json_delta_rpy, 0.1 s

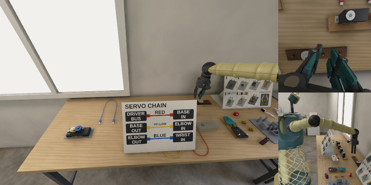R 780 -547 943, 1 1 -100, 39 92 2, 23. Base. Head -6 37. Camera 137 -11 1493, 80 -8 -60, -10 -99 0

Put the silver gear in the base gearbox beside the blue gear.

{"arm": {"position": {"x": 5.3, "y": -20.1, "z": -10.0}}}
